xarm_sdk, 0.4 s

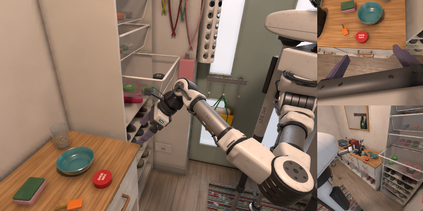R 721 -249 210, 56 -33 -76, -50 -87 0, 110. Camera 968 304 650, -43 -76 -48, -87 49 1
arm.set_servo_cartesian([720.8, -249.2, 210.0, -179.9, -40.6, -30.2])
arm.set_gripper_position(850)

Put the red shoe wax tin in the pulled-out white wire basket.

arm.set_servo_cartesian([794.9, -252.8, 148.9, -180.4, -40.5, -27.2])
